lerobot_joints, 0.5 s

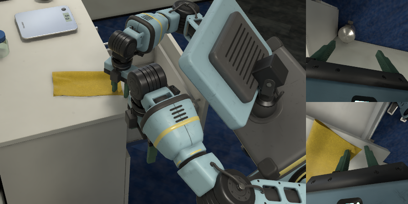R joints 2 84 39 124 89 -98 -6, 373 -459 834, 1 -1 -100, -58 81 -1, 39. L joints 148 2 -75 75 -70 110 -100, 465 -42 1069, 0 0 -100, 0 100 0, 110. Torso joints 291. Camera 813 730 2064, -30 -64 -71, -93 37 6
{"right_j1.pos": 1.6, "right_j2.pos": 83.9, "right_j3.pos": 39.3, "right_j4.pos": 123.9, "right_j5.pos": 88.6, "right_j6.pos": -97.9, "right_j7.pos": -5.6, "right_grip.pos": 35, "left_j1.pos": 147.5, "left_j2.pos": 2.0, "left_j3.pos": -75.3, "left_j4.pos": 75.4, "left_j5.pos": -70.3, "left_j6.pos": 109.7, "left_j7.pos": -100.0, "left_grip.pos": 100, "t1.pos": 291.0}

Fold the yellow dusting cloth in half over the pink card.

{"right_j1.pos": 2.1, "right_j2.pos": 83.4, "right_j3.pos": 39.8, "right_j4.pos": 125.8, "right_j5.pos": 89.2, "right_j6.pos": -99.0, "right_j7.pos": -3.9, "right_grip.pos": 35, "left_j1.pos": 147.5, "left_j2.pos": 2.0, "left_j3.pos": -75.3, "left_j4.pos": 75.4, "left_j5.pos": -70.3, "left_j6.pos": 109.7, "left_j7.pos": -100.0, "left_grip.pos": 100, "t1.pos": 291.0}
